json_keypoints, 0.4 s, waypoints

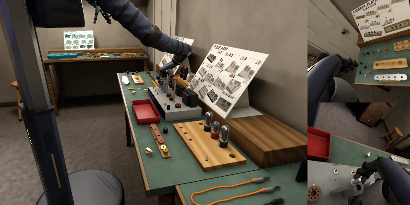R 538 -198 112, 0 0 -100, -49 87 0, 37, tips 15 21 124, 24 73 125, 6 72 125, -10 41 60, -22 40 54. L 459 330 454, 0 0 -100, -100 0 0, 96, tips 15 12 123, 21 -106 124, 4 -106 125, -13 -107 122, -28 -104 102. Base. Camera -291 -955 450, 64 66 -38, 72 -69 0
{"right": {"points": [538.0, -197.7, 231.8, 552.3, -222.2, 111.9, 524.6, -172.9, 111.8], "thumb": [15.3, 20.9, 124.1], "index": [24.3, 72.7, 125.4], "middle": [5.7, 72.1, 125.1], "ring": [-9.6, 41.0, 60.2], "little": [-21.8, 40.4, 54.3]}, "left": {"points": [459.1, 329.8, 573.9, 401.1, 329.8, 453.9, 517.1, 329.8, 453.8], "thumb": [15.0, 12.0, 123.1], "index": [21.1, -105.7, 124.2], "middle": [4.0, -106.2, 125.3], "ring": [-12.6, -106.9, 121.5], "little": [-28.2, -104.4, 102.2]}, "base": [0.0, 0.0, 0.000]}

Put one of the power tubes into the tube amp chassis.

{"right": {"points": [537.4, -198.2, 247.5, 551.2, -223.0, 127.4, 523.1, -172.9, 127.5], "thumb": [15.4, 19.8, 124.1], "index": [23.5, 73.0, 125.3], "middle": [6.5, 72.2, 125.1], "ring": [-9.6, 41.1, 64.9], "little": [-20.8, 39.5, 57.3]}, "left": {"points": [458.8, 329.7, 573.9, 400.8, 329.7, 453.9, 516.8, 329.7, 453.9]}, "base": [-0.1, -0.1, -0.001]}
